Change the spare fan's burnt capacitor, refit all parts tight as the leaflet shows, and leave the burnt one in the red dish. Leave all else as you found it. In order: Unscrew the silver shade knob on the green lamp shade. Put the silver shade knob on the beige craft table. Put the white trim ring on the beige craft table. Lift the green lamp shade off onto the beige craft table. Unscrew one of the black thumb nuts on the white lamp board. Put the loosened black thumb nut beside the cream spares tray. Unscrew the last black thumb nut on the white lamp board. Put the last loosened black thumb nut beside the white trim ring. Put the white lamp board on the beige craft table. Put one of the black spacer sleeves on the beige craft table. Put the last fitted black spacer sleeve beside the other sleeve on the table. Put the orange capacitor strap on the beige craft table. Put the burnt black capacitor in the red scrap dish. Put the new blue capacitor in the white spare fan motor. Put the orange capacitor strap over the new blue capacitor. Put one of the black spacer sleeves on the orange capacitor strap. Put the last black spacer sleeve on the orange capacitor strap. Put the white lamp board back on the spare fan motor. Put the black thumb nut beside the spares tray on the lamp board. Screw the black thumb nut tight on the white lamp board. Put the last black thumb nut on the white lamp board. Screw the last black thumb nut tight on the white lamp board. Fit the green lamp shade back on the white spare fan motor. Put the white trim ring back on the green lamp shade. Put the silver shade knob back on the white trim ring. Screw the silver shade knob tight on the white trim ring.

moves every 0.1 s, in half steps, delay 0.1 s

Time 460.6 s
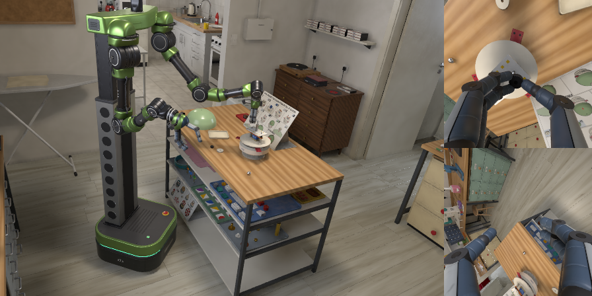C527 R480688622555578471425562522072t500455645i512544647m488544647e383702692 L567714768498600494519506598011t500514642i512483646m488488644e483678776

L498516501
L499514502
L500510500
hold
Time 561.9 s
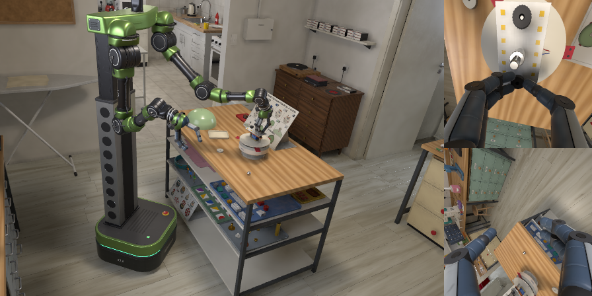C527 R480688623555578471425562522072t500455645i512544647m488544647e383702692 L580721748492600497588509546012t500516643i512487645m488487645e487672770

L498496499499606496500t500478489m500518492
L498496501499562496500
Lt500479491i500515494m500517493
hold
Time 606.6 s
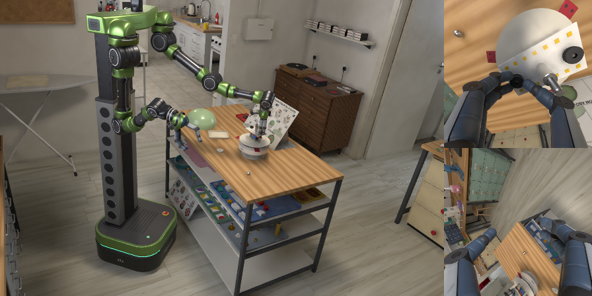C527 R480688623555578471425562522072t500455645i512544647m488544647e383702692 L579722748499600493504507600014t500516644i512484646m488486646e497656765

L498496501500646500500t500484494i500514495m500512496
L498496501501652498500t500482492i500515494m500514494
L498498501501654498500t500480490i500516493m500515493
L498498501499654496500t500479490i500516493m500516493
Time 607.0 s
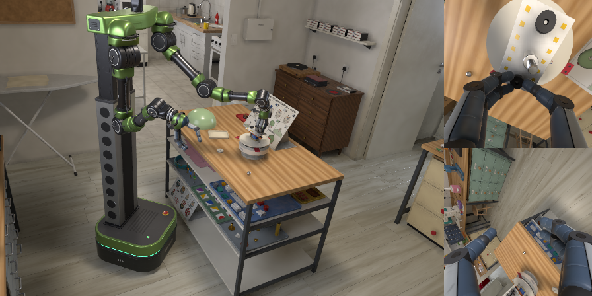C527 R480688623555578471425562522072t500455645i512544647m488544647e383702692 L579722748493600494570509571013t500516644i512485646m488487646e489669768

L498496501499646496500t500480491m500515494
L499496502499606496500
L499496502499562496500
hold
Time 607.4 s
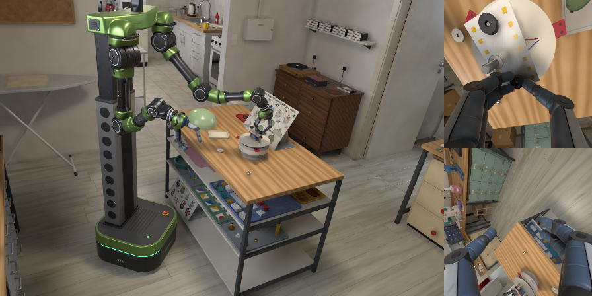C527 R480688623555578471425562522072t500455645i512544647m488544647e383702692 L579722747492600500600508502012t500516644i512485645m488487646e484676773

hold
hold
hold
L497496505500498500500t500486494i500511496m500511496
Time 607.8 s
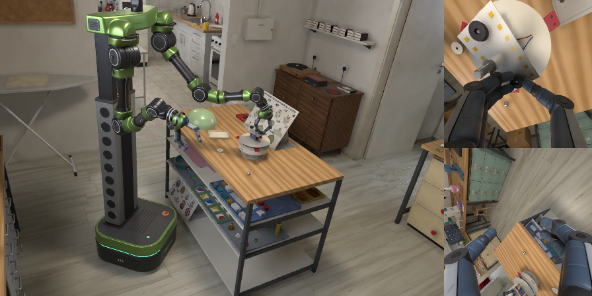C527 R480688622555578471425562522072t500455645i512544647m488544647e383702692 L579722747493600501599507490012t500515644i512485646m488487646e483677774

L497496505500488500500t500495499i500504499m500504499
L497498505501448502500t500501500i500499500m500499500
L497498505499404502500t500502500i500498500m500498500
L495498505498368501500t500503500i500497500m500497500
L497498505500352500500
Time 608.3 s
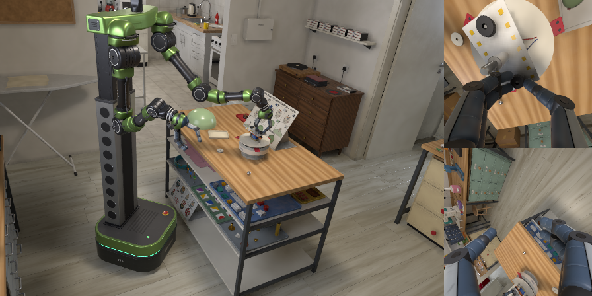C527 R480688622555578471425562522072t500455645i512544647m488544647e383702692 L579722748492600499599508511017t500518644i512484646m488485646e484676773

L497498503502346499500i500498500
L499498502504346499500t500500499
L499496504504344499500
L499496504504352499500
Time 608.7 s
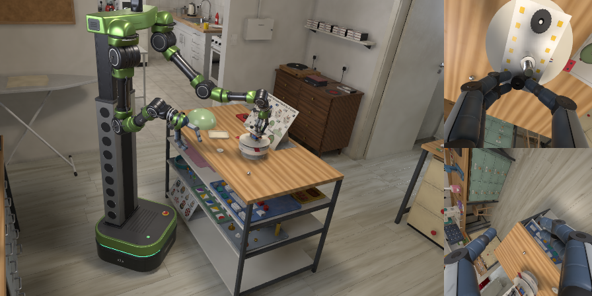C527 R480688623555578471425562522072t500455645i512544647m488544647e383702692 L579722748494600493560509580021t500520644i512481646m488483646e489668768

L497494505504392499500i500499500m500497500
L495494505504438499500
Lt500500501i500499500
Lt500502501i500498500m500498500
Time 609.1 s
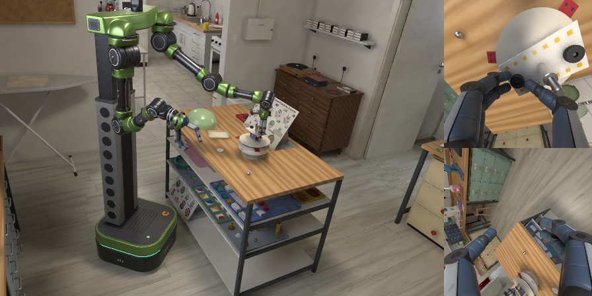C527 R480688623555578471425562522072t500455645i512544647m488544647e383702692 L579722748500600493499507600022t500520644i512481646m488481646e498655765

Lt500502501
Lt500502501
Lt500498501i500503500m500504500
Lt500497501i500504501
